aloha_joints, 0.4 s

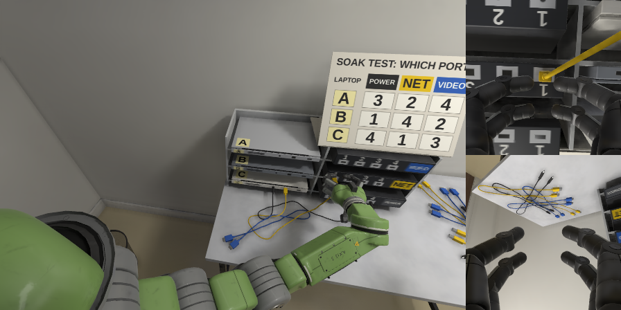R joints 47 8 49 97 73 -138 -50, 498 -520 1110, 70 -26 -66, 34 94 0, 45, tips 18 -30 146, 18 31 146, -18 31 146, -18 -31 147. L joints -42 31 19 51 -43 -75 0, 717 -103 962, 92 26 -31, -27 96 -1, 20, tips 18 18 131, 18 -18 131, -18 -18 131, -18 18 131. Torso joints 661. Base. Head 25 41. Camera 110 32 1516, 68 32 -66, 42 -91 0
[-0.731, 0.536, 0.327, 0.894, -0.746, -1.305, -0.005, 0.16, 0.018, 0.018, 0.131, 0.018, -0.018, 0.131, -0.018, -0.018, 0.131, -0.018, 0.018, 0.131, 0.819, 0.138, 0.862, 1.689, 1.274, -2.401, -0.875, 0.36, 0.018, -0.030, 0.146, 0.018, 0.031, 0.146, -0.018, 0.031, 0.146, -0.018, -0.031, 0.147, 0.661, 0.000, 0.000, 0.000, 0.433, 0.722]

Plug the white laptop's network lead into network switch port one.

[-0.750, 0.516, 0.497, 0.948, -0.295, -1.670, -0.122, 0.16, 0.018, 0.018, 0.131, 0.018, -0.018, 0.131, -0.018, -0.017, 0.130, -0.018, 0.018, 0.131, 0.818, 0.139, 0.861, 1.689, 1.272, -2.400, -0.876, 0.35, 0.018, -0.030, 0.147, 0.018, 0.030, 0.146, -0.018, 0.031, 0.146, -0.018, -0.030, 0.147, 0.661, 0.000, 0.000, 0.000, 0.433, 0.722]
